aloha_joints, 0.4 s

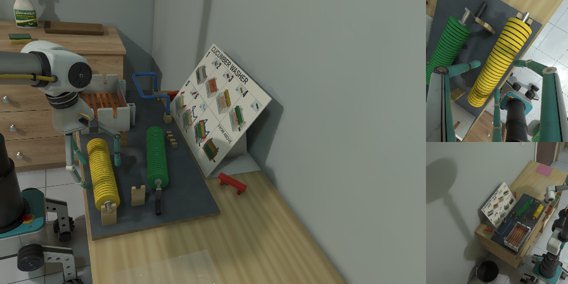R joints 70 107 -85 133 -105 61 33, 314 -400 78, 26 -1 -97, -96 4 -26, 89, tips 0 -51 200, 44 26 200, -44 25 199. Torso joints 369. Base. Camera 245 -1051 635, 42 71 -57, 90 -41 16
[1.217, 1.867, -1.482, 2.329, -1.833, 1.069, 0.579, 0.51, 0.000, -0.051, 0.200, 0.044, 0.026, 0.200, -0.044, 0.025, 0.199, 0.369, 0.000, 0.000, 0.000]

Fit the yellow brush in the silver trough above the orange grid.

[1.203, 1.848, -1.500, 2.315, -1.861, 1.047, 0.594, 0.51, 0.000, -0.050, 0.200, 0.044, 0.025, 0.200, -0.043, 0.025, 0.199, 0.369, 0.000, 0.000, 0.000]
